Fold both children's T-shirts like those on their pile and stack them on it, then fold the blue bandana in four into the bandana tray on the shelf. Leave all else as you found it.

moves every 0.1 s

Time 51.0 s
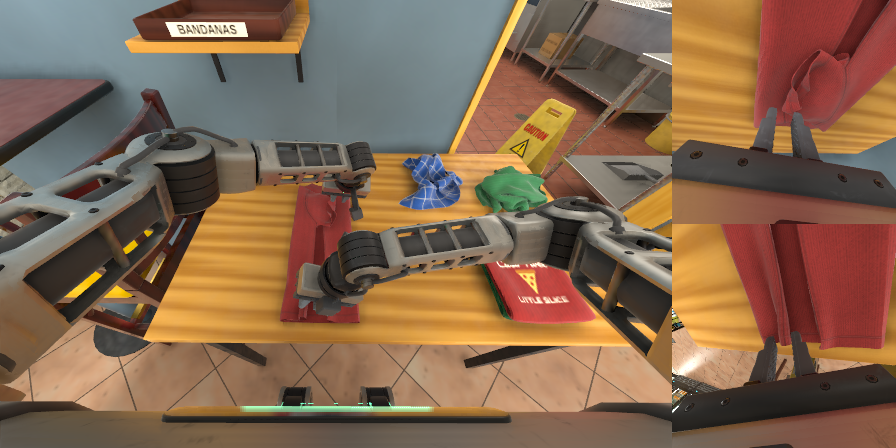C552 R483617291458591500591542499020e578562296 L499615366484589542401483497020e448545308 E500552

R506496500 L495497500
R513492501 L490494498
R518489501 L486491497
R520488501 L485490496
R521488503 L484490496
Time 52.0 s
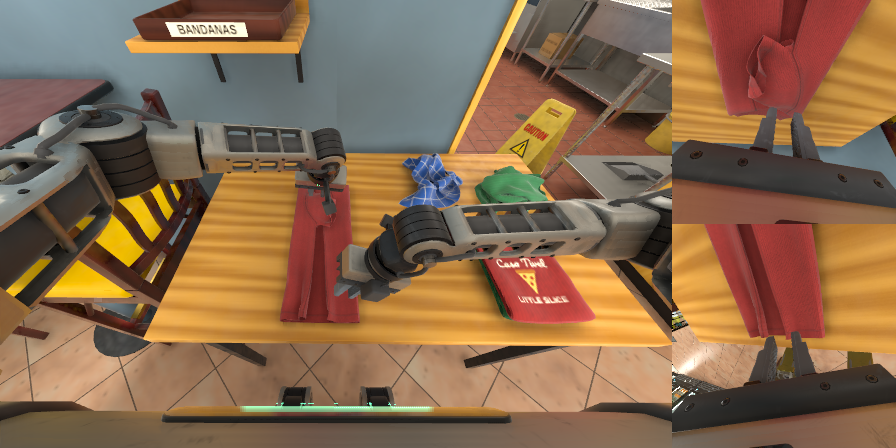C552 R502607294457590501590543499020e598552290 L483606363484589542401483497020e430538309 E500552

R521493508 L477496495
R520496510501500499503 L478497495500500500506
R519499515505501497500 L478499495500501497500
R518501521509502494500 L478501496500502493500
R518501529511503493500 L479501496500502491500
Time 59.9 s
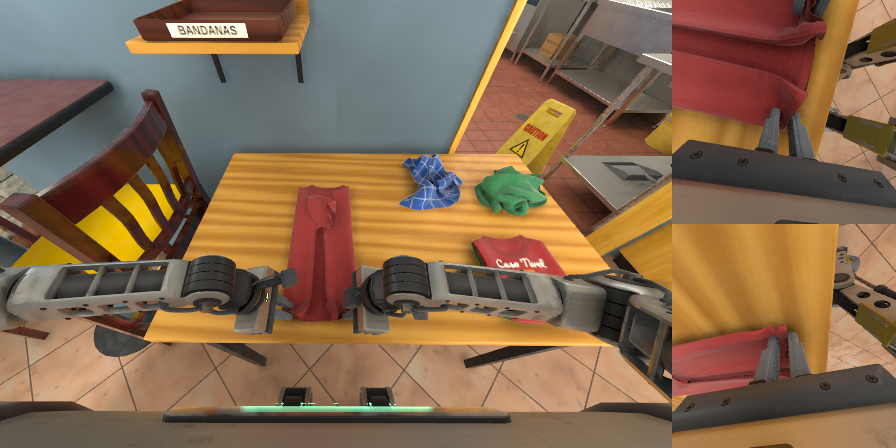C552 R503627290465593509498509400013e594576275 L471627291535593508500509400013e384559271 E500552

R501502502500500500497 L500502502500500501496
R501502503 L500502503
R501502503499500499496 L500502503500499500497
R501503503 L500502504
R501503503
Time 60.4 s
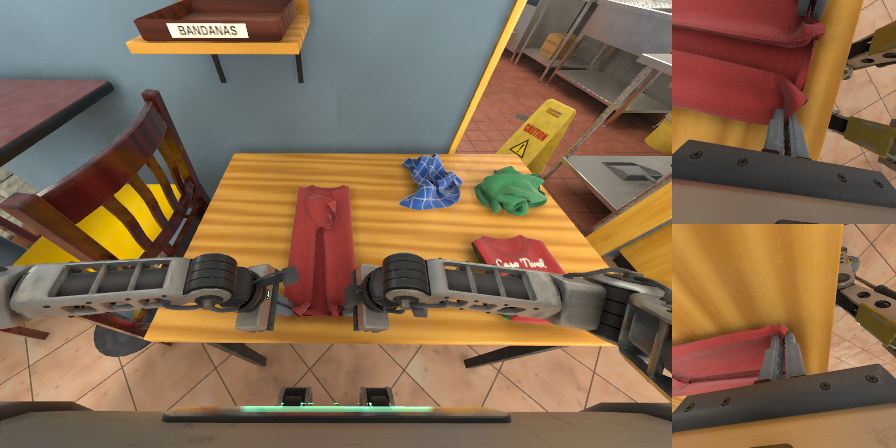C552 R503627291466593509498509400005e594576275 L472627292535593509501509400004e384559271 E500552

R501503504 L500502504
R500503505
R500503503500501500490 L499502503
hold
hold
hold
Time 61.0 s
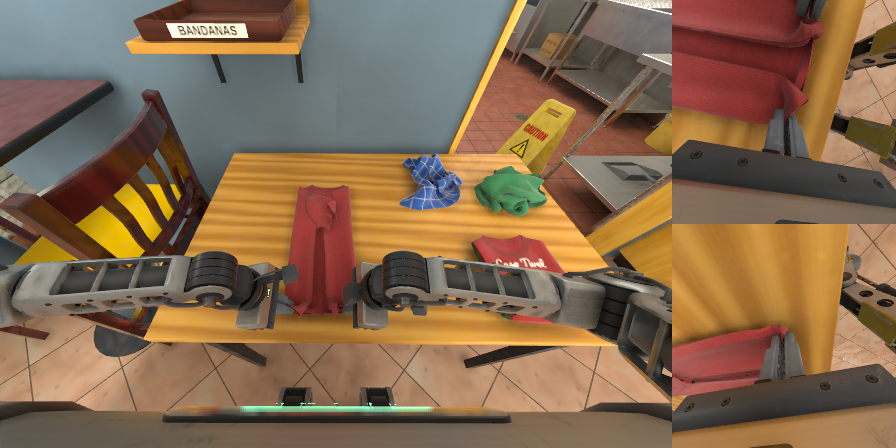C552 R503627292465593509497509400005e593576275 L472627293535593509500509400004e384559272 E500552

R501498501499500499500 L499497501499500501500
R501492501498499499500 L499492501498501501500e500493506
R500487500497499500500 L500487501497501500500
R499484500497499500500e500492509 L501484500496501500500
R500483500497500500500e500491509 L501483500496500500500
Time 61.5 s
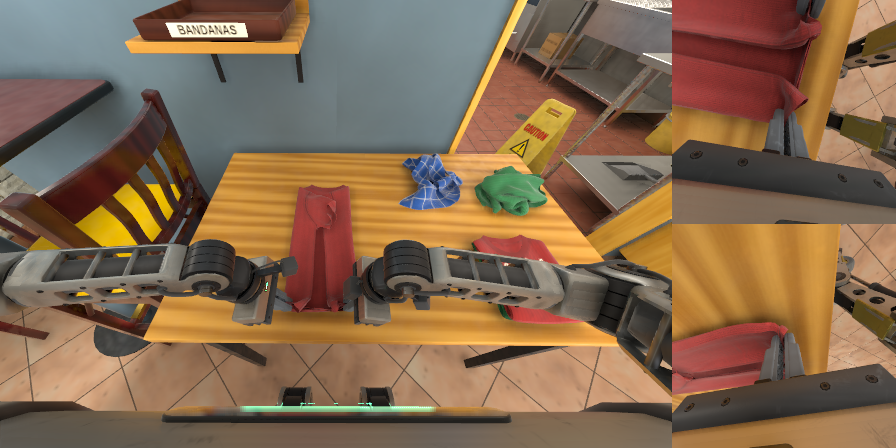C552 R503622292466594505498505400005e593573278 L472622293534594504499505400004e384556274 E500552

R500484500496500500500 L500483501497500500500
R500486500497499500500 L500485500497501500500
R500488499498499500500 L500488499
R500493499 L500493500499500500500
R500498500499500500500
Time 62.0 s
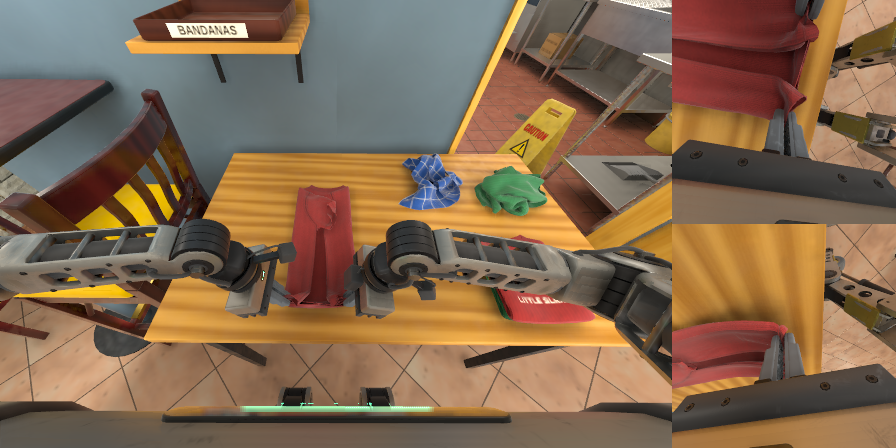C552 R504615292466594501499501400004e593571281 L472615293534594500499500400004e384553275 E500552

hold
hold
hold
hold
R500496499499500500500 L500496498499500500500
R500492497498499500500 L500492497498501500500
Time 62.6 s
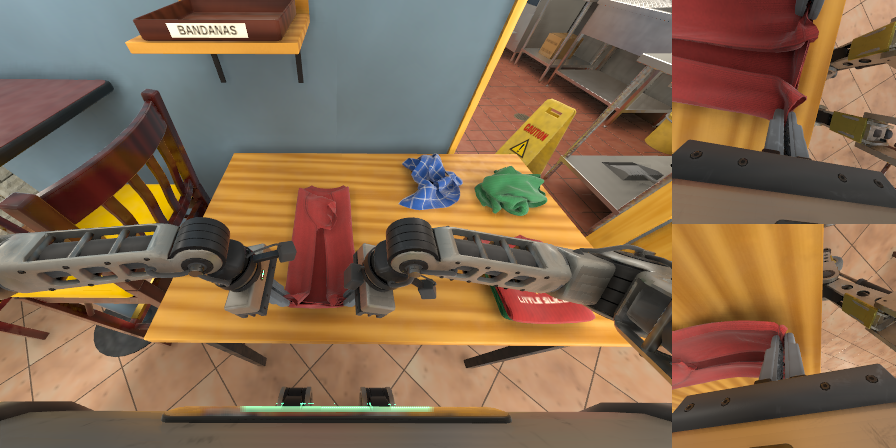C552 R504614292466594500499499400004e593570281 L472614292534594499499499400004e384553275 E500552

R500489496498499500500 L499489496497501500500
R500487495497499500500 L500488496497500500500
R500485495497500500500 L500486496497500500500
R500484495497500500500 L500484495497501500500
R499483495496499500500 L500482495496501500500
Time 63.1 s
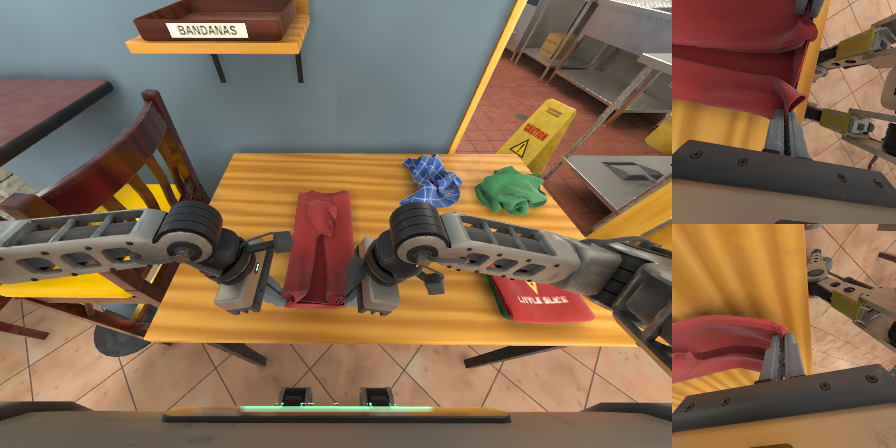C552 R503606289465594495500494400004e593568283 L471606290534594493497494400004e383550276 E500552

R499482495496499500500 L500481495496501500500
R500481496496499500500 L500480496496501500500
R501479496496499500500 L500480496496501500500
R500478496495499500500 L501479496496501500500
R500478497495499500500 L501478497496500500500
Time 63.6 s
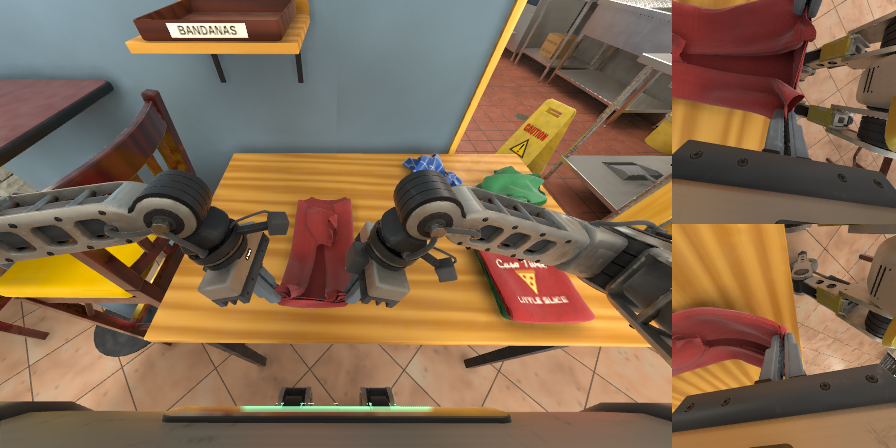C552 R503595287466593487502486401004e591564287 L472595287534593486496487401004e383546278 E500552

R500478498496499500500 L500477498495501500500
R500477498496499500500 L500477498495501500500
R500477499496499500500 L500477498496501500500
R500478499496500500500 L501477499496501500500
R500478499496500500500 L501478499496501500500e501489506
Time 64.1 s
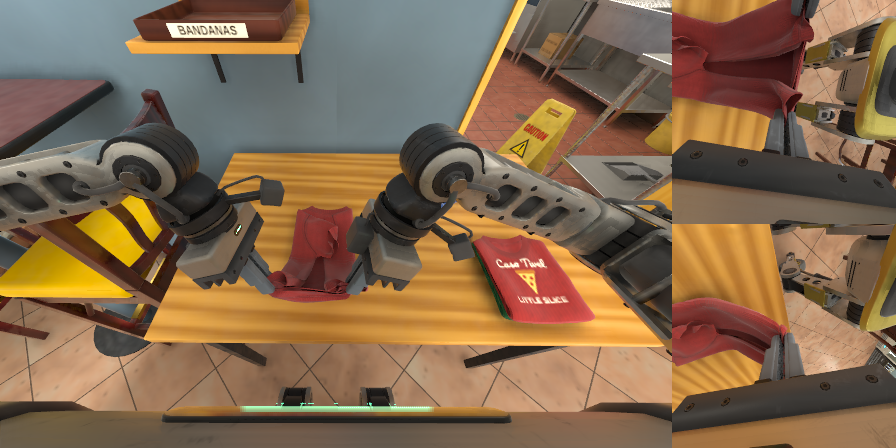C552 R504583286466592480502479402004e589560292 L472583287534592478495479402004e384541281 E500552

R500479499496499500500 L500480499497500500500
R499481500496499500500 L499481499497500500500
R499482500497499500500 L500482499497501500500
R500484500497499500500 L500484500497501500500
R500487499 L500486500
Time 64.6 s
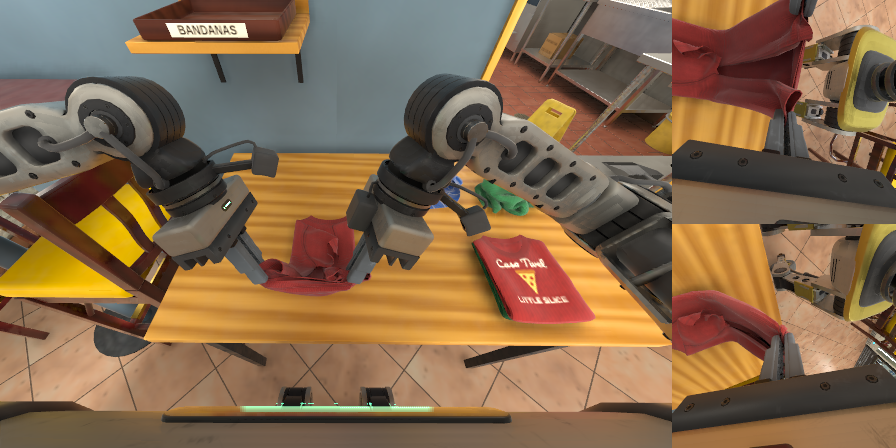C552 R503573286466590474504474404004e587555296 L472573286533590473494474404004e384537283 E500552

R500493499 L500492500499500500500
L500498500499500500500
L500500499
R500500500
L500500500
hold
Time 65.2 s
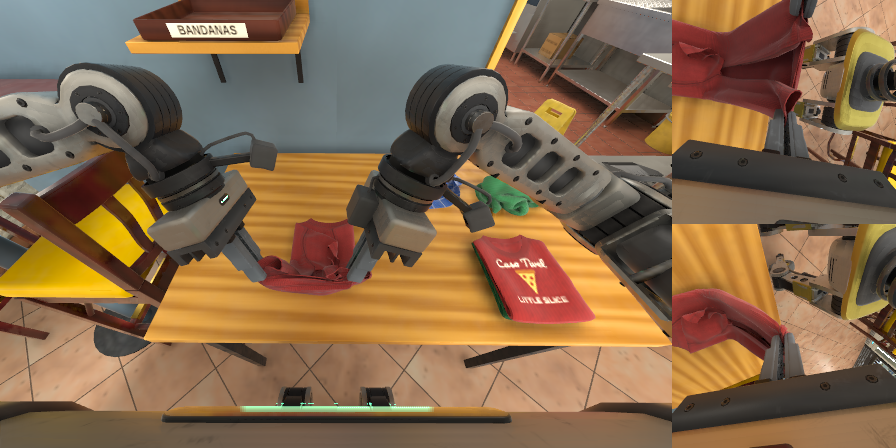C552 R503571286466590474504474404004e586554296 L472571286533590472494473404004e385536283 E500552

hold
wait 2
R500502503 L500502503
R500504507 L500505507
R501505510 L501506510
R501505510 L501506511
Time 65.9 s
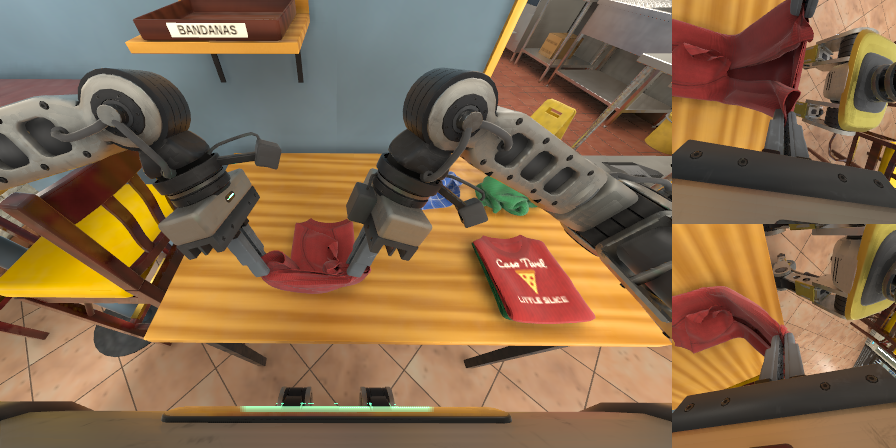C552 R504573289466590474504474404004e587554296 L472573289533590472494473404004e385537284 E500552

R501506511 L501506512501500500500
R501507513 L501507513
R501507514 L501508514
R501507515501501500500 L501508515
R501508516 L500507516501500500500
